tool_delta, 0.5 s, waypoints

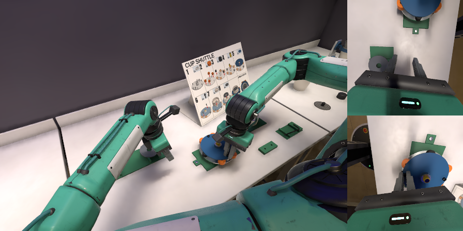R 203 553 447, 1 100 0, -75 1 66, 8. L -21 523 432, 32 94 13, 39 0 -92, 44. Base. Camera 1471, 0 64 77, 100 0 0

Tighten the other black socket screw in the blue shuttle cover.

R500500499500500523492 L500500500500499499500 B500500500
